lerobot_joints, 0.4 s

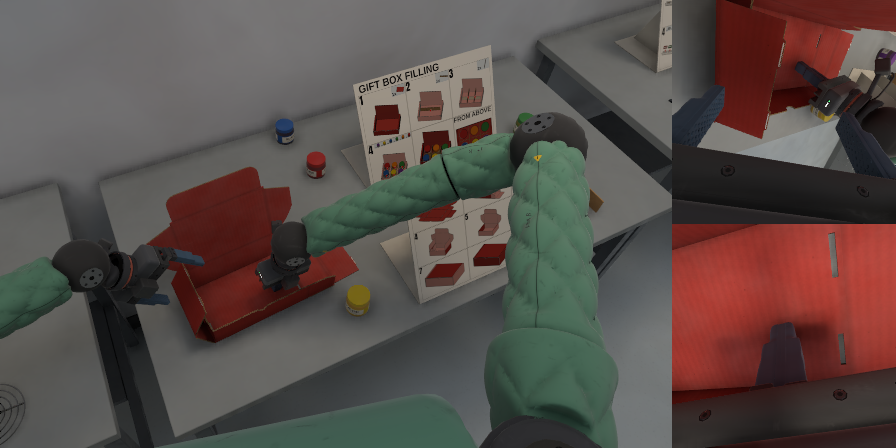R joints 88 40 -123 110 -116 46 -110, 687 -134 16, 17 17 -97, 21 -97 -13, 0. L joints 67 51 -86 117 83 -44 71, 669 62 171, 11 -65 -75, 13 -74 66, 107. Torso joints 782. Base. Camera 66 -16 1076, 56 -23 -80, -34 -94 4
{"right_j1.pos": 87.7, "right_j2.pos": 40.0, "right_j3.pos": -123.5, "right_j4.pos": 110.3, "right_j5.pos": -115.7, "right_j6.pos": 46.4, "right_j7.pos": -109.8, "right_grip.pos": 0, "left_j1.pos": 67.4, "left_j2.pos": 50.9, "left_j3.pos": -86.1, "left_j4.pos": 117.4, "left_j5.pos": 83.2, "left_j6.pos": -44.4, "left_j7.pos": 71.4, "left_grip.pos": 97, "t1.pos": 781.9, "forward.pos": 0.0, "left.pos": 0.0, "turn_left.pos": 0.0}

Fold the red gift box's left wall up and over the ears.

{"right_j1.pos": 86.6, "right_j2.pos": 39.5, "right_j3.pos": -123.6, "right_j4.pos": 109.3, "right_j5.pos": -116.6, "right_j6.pos": 45.6, "right_j7.pos": -109.4, "right_grip.pos": 0, "left_j1.pos": 63.9, "left_j2.pos": 52.5, "left_j3.pos": -85.7, "left_j4.pos": 116.2, "left_j5.pos": 85.2, "left_j6.pos": -40.0, "left_j7.pos": 65.8, "left_grip.pos": 97, "t1.pos": 780.7, "forward.pos": 0.0, "left.pos": 0.0, "turn_left.pos": 0.0}
